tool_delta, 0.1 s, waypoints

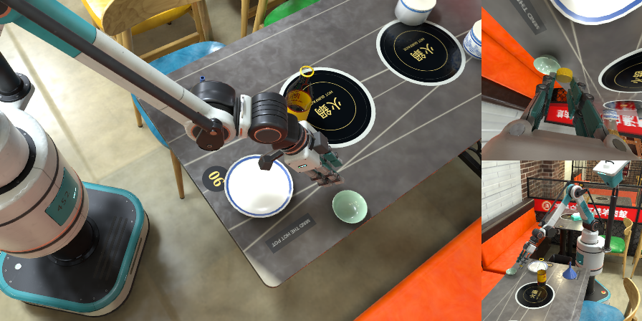R 234 799 397, 63 78 -2, 3 0 100, 30. Camera 918, 4 88 46, 100 -4 0

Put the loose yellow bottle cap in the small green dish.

R466460551501496500490
